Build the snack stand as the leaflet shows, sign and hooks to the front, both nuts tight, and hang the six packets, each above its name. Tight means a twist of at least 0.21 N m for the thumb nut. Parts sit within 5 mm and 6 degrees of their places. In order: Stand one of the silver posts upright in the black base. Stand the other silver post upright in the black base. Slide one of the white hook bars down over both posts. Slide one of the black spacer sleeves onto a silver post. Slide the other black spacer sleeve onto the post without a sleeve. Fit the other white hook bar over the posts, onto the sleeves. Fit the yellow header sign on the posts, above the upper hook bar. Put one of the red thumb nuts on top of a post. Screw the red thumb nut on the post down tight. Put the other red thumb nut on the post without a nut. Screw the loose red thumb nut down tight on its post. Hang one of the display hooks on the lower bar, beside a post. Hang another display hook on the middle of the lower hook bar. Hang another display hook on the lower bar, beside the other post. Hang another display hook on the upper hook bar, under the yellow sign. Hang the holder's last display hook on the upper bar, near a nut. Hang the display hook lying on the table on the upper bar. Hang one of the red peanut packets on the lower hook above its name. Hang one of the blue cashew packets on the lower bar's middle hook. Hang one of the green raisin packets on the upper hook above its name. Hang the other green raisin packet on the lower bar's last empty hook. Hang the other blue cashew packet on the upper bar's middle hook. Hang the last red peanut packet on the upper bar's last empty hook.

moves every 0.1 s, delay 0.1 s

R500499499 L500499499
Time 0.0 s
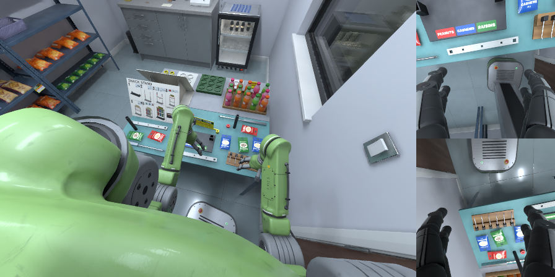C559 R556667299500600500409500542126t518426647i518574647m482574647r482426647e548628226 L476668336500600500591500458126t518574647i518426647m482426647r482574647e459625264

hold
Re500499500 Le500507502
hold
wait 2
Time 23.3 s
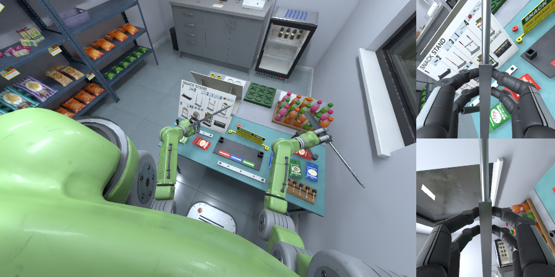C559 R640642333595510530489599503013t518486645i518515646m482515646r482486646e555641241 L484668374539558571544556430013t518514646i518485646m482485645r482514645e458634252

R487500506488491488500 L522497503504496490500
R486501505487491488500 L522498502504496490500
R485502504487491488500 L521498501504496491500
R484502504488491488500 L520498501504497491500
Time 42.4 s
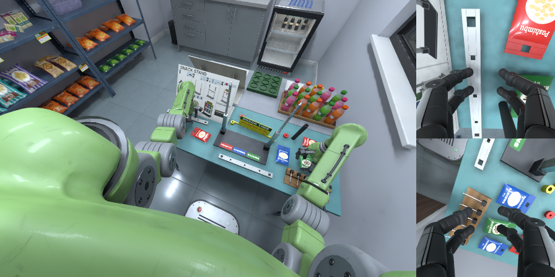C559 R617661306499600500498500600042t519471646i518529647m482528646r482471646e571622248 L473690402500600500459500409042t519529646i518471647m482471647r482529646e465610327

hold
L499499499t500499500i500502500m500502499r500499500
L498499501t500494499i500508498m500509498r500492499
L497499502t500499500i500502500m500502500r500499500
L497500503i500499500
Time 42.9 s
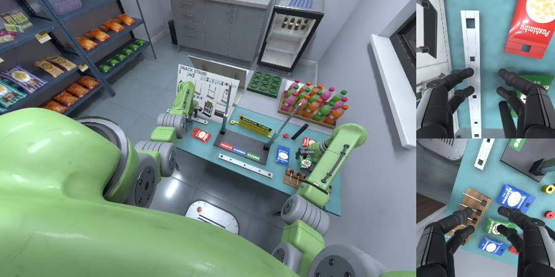C559 R617661306499600500498500600042t519471646i518529647m482528646r482471646e571622248 L472690403500600500459500409038t519527646i518473646m482474646r482527646e465610328

L497500503i500497501m500497501
L497500504m500498500
L496500503
L496499503
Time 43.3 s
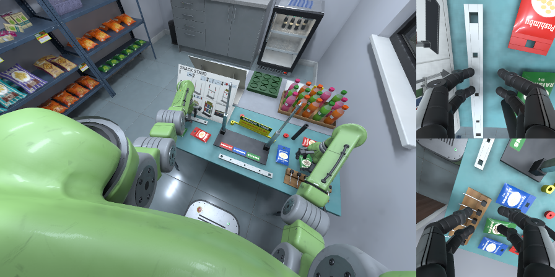C559 R617661306499600500498500600042t519471646i518529647m482528646r482471646e571622248 L471691405500600500459500409039t519528646i518473646m482473647r482527646e465607330

L496499503
L497499504
L497499503500499500500
L496499503
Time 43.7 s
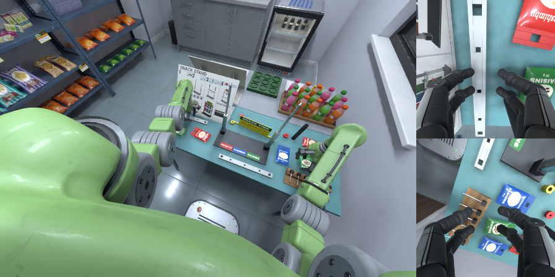C559 R617661306499600500498500600042t519471646i518529647m482528646r482471646e571622248 L470691407500600500459500409039t519528646i518473647m482473646r482528646e464604334

L496499504
L497499504e499488509
L497497502e499490507
L497498499e499493503
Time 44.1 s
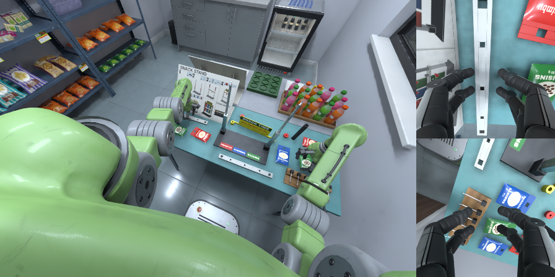C559 R617660306499600500498500600042t519471646i518529647m482528646r482471646e571621248 L468691409500600499460500408039t519528646i518473647m482473646r482528646e464598338

Le500495501
L500499497
hold
hold
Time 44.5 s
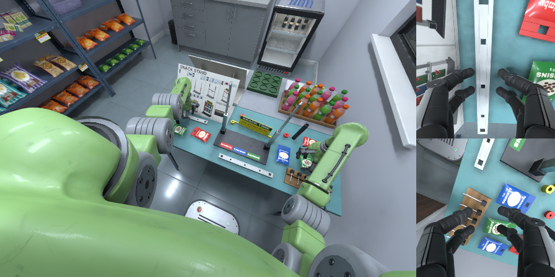C559 R617660306499600500498500600042t519471646i518529647m482528646r482471646e571621248 L468690410500600499460500408039t519528646i518473647m482473646r482528646e463596339

hold
R500499499 Le500509495
L500497497e500518492
Re501502502 Le500521491
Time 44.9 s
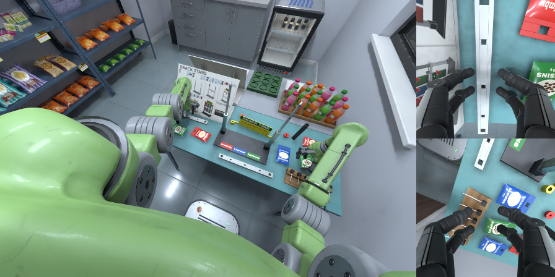C559 R617660306499600500498500600042t519471646i518529647m482528646r482471646e571621248 L468690410500600500460500408039t519528646i518473647m482473646r482528646e463597339

Re502504503 Le501520493
Re502504503 Le501516496
Re502502503 Le501511498
R500499499e501501502 Le501507499
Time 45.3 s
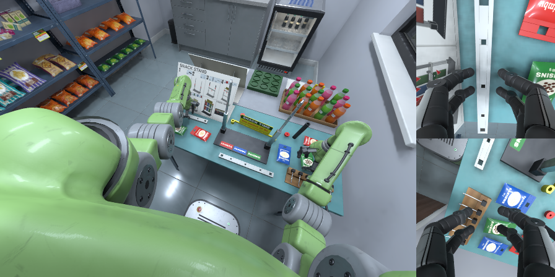C559 R617657306499600500498500600042t519471646i518529647m482528646r482471646e571620249 L468687410500600500460500408039t519528646i518473647m482473646r482528646e463603335

Re501501502 Le501505500
Re501501502 Le501503500
Re501501502 Le501501501
Re501501502 Le501500501
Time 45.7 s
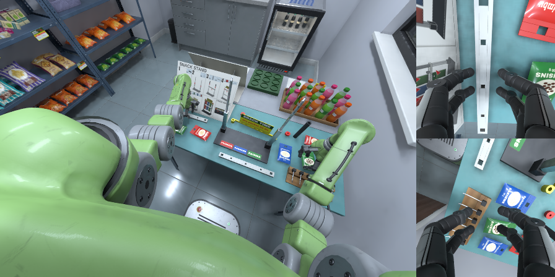C559 R617655306499600500498500600042t519471646i518529647m482528646r482471646e571618249 L468685410500600499460500408039t519528646i518473647m482473646r482528646e463605334

Re501501502 Le501500501
hold
hold
Re501500501 Le501498502
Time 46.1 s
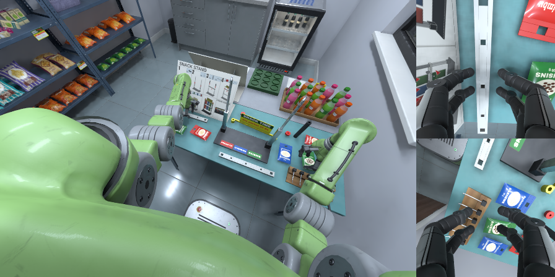C559 R617654306499600500498500600042t519471646i518529647m482528646r482471646e571618249 L468684410500600499460500408039t519528646i518473647m482473646r482528646e463605334

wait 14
R500500499 L500498498
R500503499e501504501 Le500503500
R500508499e501509501 L500498498e500509499
R500513499e501513501 Le500515499
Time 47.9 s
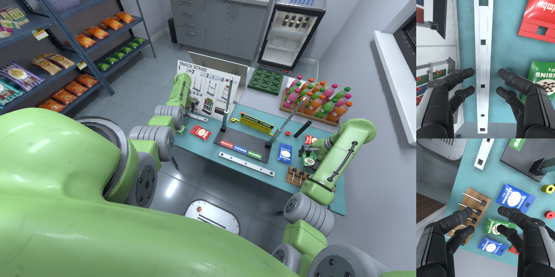C559 R617654306499600500498500600042t519471646i518529647m482528646r482471646e571617249 L468683410500600500460500408039t519528646i518473647m482473646r482528646e463605334

R500515499e501516501 Le500517499
R500516499e501518501 Le500516500
R500516499e501517501 Le500514501
R500515499e501515501 Le501513502
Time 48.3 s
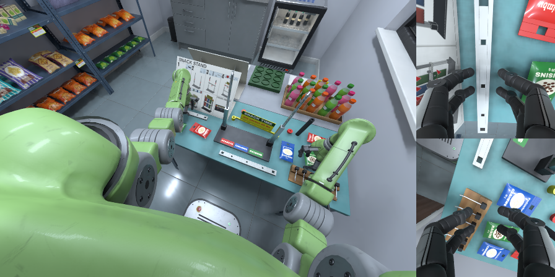C559 R617655306499600500498500600042t519471646i518529647m482528646r482471646e571617249 L468677410500600500460500408039t519528646i518473647m482473646r482528646e463606333

R499512498e501513501 L500499499e501510502
R499507498e501509501 Le501506502
R500502499
hold
